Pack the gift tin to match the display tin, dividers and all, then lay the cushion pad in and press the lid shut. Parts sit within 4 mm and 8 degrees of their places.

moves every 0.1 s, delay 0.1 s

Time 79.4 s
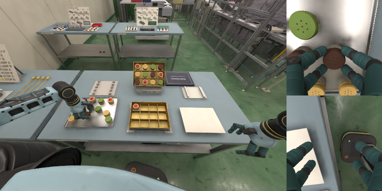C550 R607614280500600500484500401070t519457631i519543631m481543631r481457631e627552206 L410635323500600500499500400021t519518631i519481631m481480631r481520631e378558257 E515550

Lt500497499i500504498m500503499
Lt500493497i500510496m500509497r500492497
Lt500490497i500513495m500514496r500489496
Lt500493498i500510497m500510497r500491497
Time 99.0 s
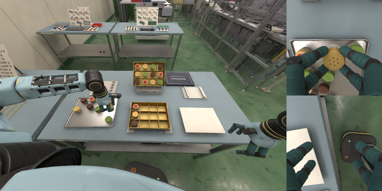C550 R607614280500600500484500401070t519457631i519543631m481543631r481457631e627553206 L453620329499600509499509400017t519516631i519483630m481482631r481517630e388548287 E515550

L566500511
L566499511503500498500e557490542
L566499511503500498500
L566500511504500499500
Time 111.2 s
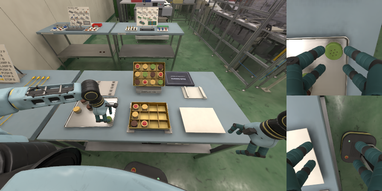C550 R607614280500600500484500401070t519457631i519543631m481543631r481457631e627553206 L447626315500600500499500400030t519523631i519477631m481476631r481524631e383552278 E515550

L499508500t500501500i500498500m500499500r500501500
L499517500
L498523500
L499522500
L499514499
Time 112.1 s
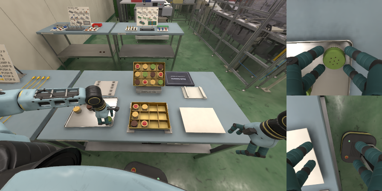C550 R607614280500600500484500401070t519457631i519543631m481543631r481457631e627553206 L446635316500600500499500400033t519524631i519475631m481476631r481524631e384553280 E515550

Lt500496500i500505500m500505500r500495500
hold
Lt500496500i500505500m500505500r500495500
Lt500496500i500505500m500505500r500495500
Lt500496500i500505500m500505500r500495500
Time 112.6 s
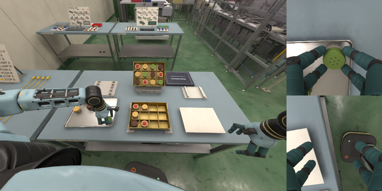C550 R607614280500600500484500401070t519457631i519543631m481543631r481457631e627553206 L446635316500600500499500400025t519521631i519479631m481480631r481520631e384553280 E515550

Lt500500501i500502500m500501500r500499500
Lt500497499i500507498m500506498r500494498
Lt500493497i500513495m500512495r500488495
L500500499t500491496i500515494m500515494r500485494
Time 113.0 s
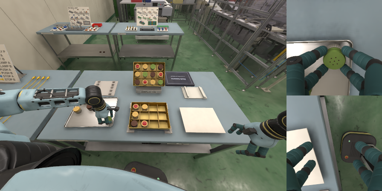C550 R607614280500600500484500401070t519457631i519543631m481543631r481457631e627553206 L446635316500600500499500400021t519519631i519482631m481482631r481518631e384553280 E515550

hold
L500493499
L500483499
L506470500
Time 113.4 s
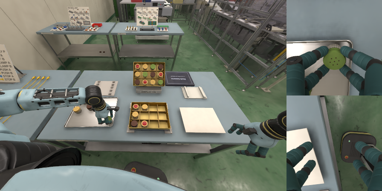C550 R607614280500600500484500401070t519457631i519543631m481543631r481457631e627553206 L446634316500600500499500400019t519517630i519483631m481484630r481517631e384553280 E515550

L518461502
L534464504
L550475506
L561487508
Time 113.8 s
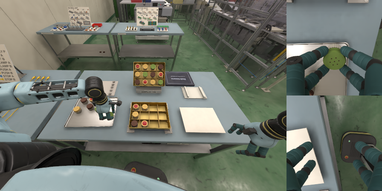C550 R607614280500600500484500401070t519457631i519543631m481543631r481457631e627553206 L454622317500600500499500400019t519517630i519483631m481484630r481517631e386551283 E515550

L566495508
L567498508e558487551
L567499508e561490544
L566500508e562493537
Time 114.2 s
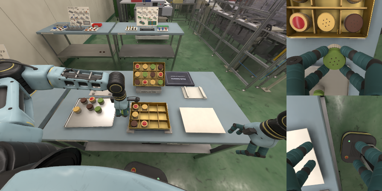C550 R607614279500600500484500401070t519457631i519543631m481543631r481457631e627553206 L476620320499600500499499400019t519517630i519483631m481484630r481517630e402546302 E515550

L565501508e562500530
L557507507e554503522
L543517505
L526526503
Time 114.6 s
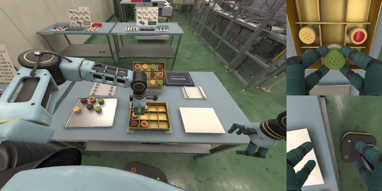C550 R607614279500600500484500401070t519457631i519543631m481543631r481457631e627553206 L497621323498600499499499400019t519517630i519483631m481484630r481517630e423545314 E515550

L511532501
L502532500
L499526499
L498517499
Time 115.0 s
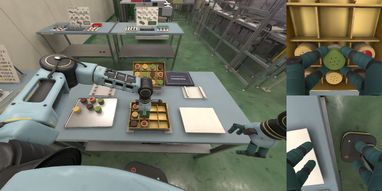C550 R607614279500600500484500401070t519457631i519543631m481543631r481457631e627553205 L502631324499600500499500400019t519517630i519483631m481484630r481517630e431549316 E515550

L499509499
hold
hold
hold
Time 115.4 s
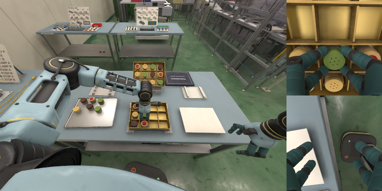C550 R607614279500600500484500401070t519457631i519543631m481543631r481457631e627553205 L502635324499600500499500400019t519517630i519483631m481484630r481517630e431552316 E515550

hold
hold
L498499500
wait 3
Lt499495499i500510496m500509497r500489496
Lt500498500i500504499m500503499r500496499
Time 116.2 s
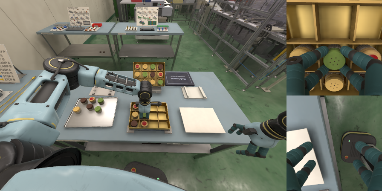C550 R607614279500600500484500401070t519457631i519543631m481543631r481457631e627553205 L502635324500600500499500400019t519517630i519483631m481484630r481517631e431552316 E515550

Lt500501500i500499500m500499500r500501500
L498499499t500503500i500497500m500497500r500503500
Li500497500m500497500r500503500
Lt500502500
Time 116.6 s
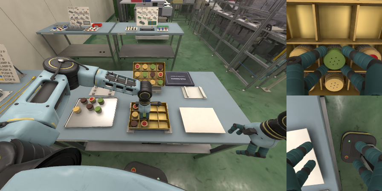C550 R607614279500600500484500401070t519457631i519543631m481543631r481457631e627553205 L502635324500600500499500400024t519520630i519480631m481481631r481520631e431552316 E515550

hold
Li500498500m500498500r500502500
Lm500498500
L499498500t500501500i500498500m500498500
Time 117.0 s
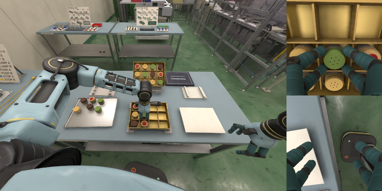C550 R607614279500600500484500401070t519457631i519543631m481543631r481457631e627553205 L502634324500600500499500400027t519521630i519478631m481479631r481522631e431552316 E515550

L499495500
L497485500
L492476500m500499500e489485497
Re500499502 L475472502t499501500r500501500
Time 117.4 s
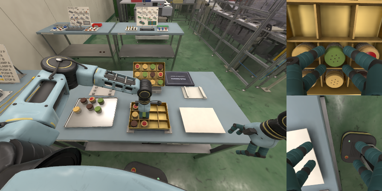C550 R607614279500600500484500401070t519457631i519543631m481543631r481457631e627553205 L501632324500600500499500400029t519522630i519477631m481478631r481523631e430551316 E515550

L456475505t499501501
L439483507
L431492508
L428498508
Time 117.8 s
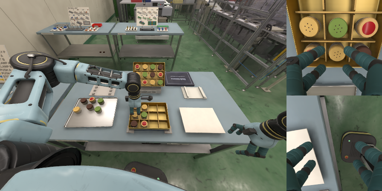C550 R607614279500600500484500401070t519457631i519543631m481543631r481457631e627553206 L487624326500600501499501400030t518523631i519477631m481477631r481523631e418546312 E515550

L428500509
L429500509
L429500509
L429500508
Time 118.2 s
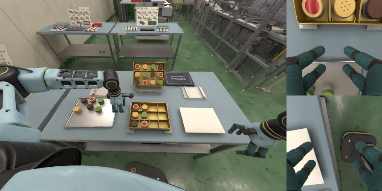C550 R607614279500600500484500401070t519457631i519543631m481543631r481457631e627553205 L463624329501600500499500400030t518523631i519477631m481477631r481524631e398548299 E515550

L428501508
L429501508
L432503508
L443506506
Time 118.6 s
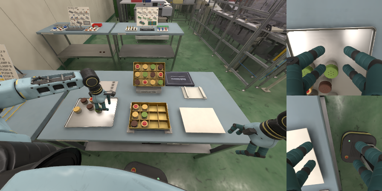C550 R607614280500600500484500401070t519457631i519543631m481543631r481457631e627553206 L439624332501600500499500400030t518523631i519477631m481477631r481524631e385551282 E515550

L457509504
L475507502
hold
hold
